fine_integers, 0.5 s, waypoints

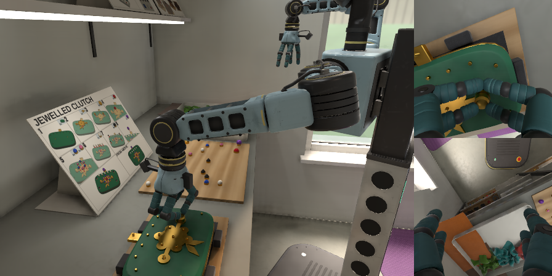R 365 -248 327, 0 0 -100, 0 100 0, 112, tips 19 -66 131, 19 66 131, -19 66 131, -19 -66 131. L 241 609 59, 0 1 -100, 14 -99 -1, 0, tips 19 7 108, 19 -7 108, -19 -13 108, -19 11 109. Base. Camera -167 1001 476, 58 -73 -36, -78 -62 0
36477,-24818,32688,2,-31397,-18,11170,1858,-6585,13116,1857,6569,13121,-1857,6569,13121,-1857,-6569,13122,24145,60886,5910,-31283,-2168,26,0,1857,675,10779,1857,-659,10782,-1857,-1330,10803,-1857,1087,10852,0,0,0

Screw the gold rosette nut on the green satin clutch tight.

36468,-24774,32713,2,-31391,-29,11170,1858,-6583,13116,1857,6567,13123,-1857,6567,13123,-1857,-6567,13123,24045,60356,5840,-31251,3185,-42,21,1857,609,10732,1857,-609,10743,-1857,-998,10698,-1857,650,10620,-6,9,1
